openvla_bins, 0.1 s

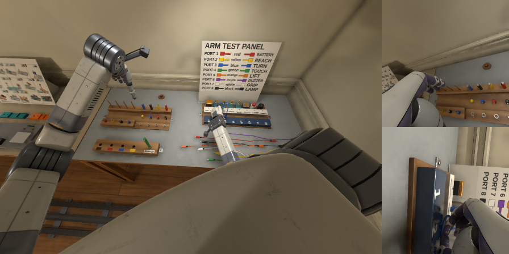R 205 -76 885, 66 3 75, -48 -75 45, 0, tips 17 36 107, 20 47 106, 7 44 66, -10 41 59, -21 40 54. L -255 -167 565, 0 54 84, 46 75 -48, 96, tips 15 12 123, 21 -106 124, 4 -106 125, -13 -107 122, -28 -104 102. Base. Camera 741, 0 -54 -84

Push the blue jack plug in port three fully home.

128 128 128 128 128 128 1 128 129 127 128 127 128 128 129 127 128 128 128 128 128 128 128 128 128 128 128 128 255 128 128 128 128 128 128 128 128 128 128 128 128 128 128 128 128 128 128
